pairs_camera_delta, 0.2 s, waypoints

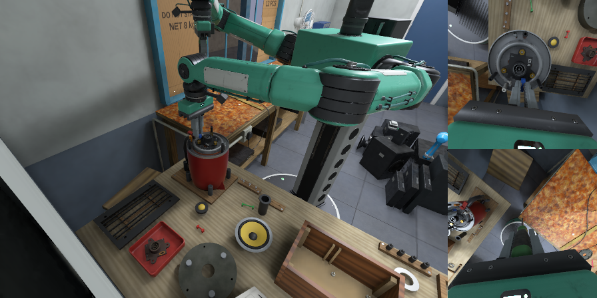R -85 -377 815, -3 79 61, -22 -60 77, 29. L -88 -58 687, -4 79 61, -62 46 -64, 9. Base. Camera 602, 4 -79 -61

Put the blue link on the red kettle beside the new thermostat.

R: position x=+0 y=+0 z=+0 grip=-29 | L: position x=-1 y=+3 z=+2 grip=-9 | base forward=+0 left=+0 turn_left=+0.0
